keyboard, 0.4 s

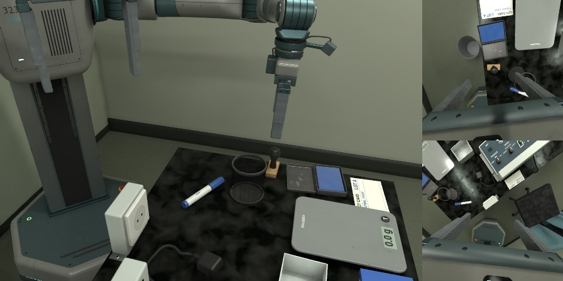R -189 216 537, 0 100 0, -87 0 -49, 128. L 168 427 774, -4 100 -1, -19 -2 -98, 128. Camera 584, 0 53 85, 100 -1 0

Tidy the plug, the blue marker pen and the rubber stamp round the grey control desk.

L> d2 r2 s6 i1 l1
